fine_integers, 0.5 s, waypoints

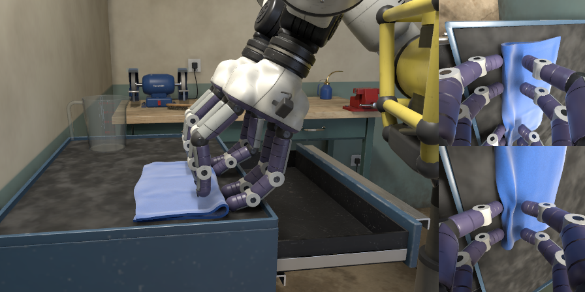R 574 86 996, 45 14 -88, 84 25 47, 32, tips 29 -29 235, 29 29 235, -29 29 235, -29 -29 235. L 516 272 996, 45 13 -88, 85 26 47, 33, tips 29 29 235, 29 -29 235, -29 -29 235, -29 29 235. Camera 404 945 1242, 16 -96 -24, -99 -16 0
57413,8609,99636,16659,22425,5675,3238,2944,-2888,23480,2948,2909,23482,-2948,2876,23493,-2948,-2872,23520,51573,27176,99626,16639,22453,5522,3276,2936,2911,23452,2948,-2925,23507,-2948,-2895,23492,-2948,2864,23482

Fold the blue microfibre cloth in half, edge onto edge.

56406,8323,99965,16655,22422,5678,4559,2944,-3521,23481,2948,3583,23477,-2948,3585,23488,-2948,-3590,23518,50626,26799,99977,16634,22460,5523,4596,2936,3622,23453,2948,-3580,23511,-2948,-3587,23487,-2948,3594,23486
